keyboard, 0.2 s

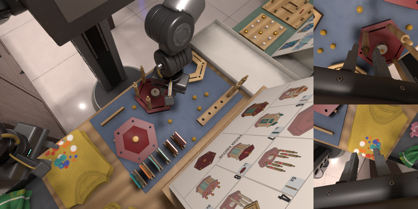R -295 463 38, 0 100 0, -23 0 -97, 31. L 36 550 257, 0 100 0, -95 0 31, 29. Base. Camera 703, -1 93 36, 100 1 0

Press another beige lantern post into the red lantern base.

L> d5 r31 w1 q1
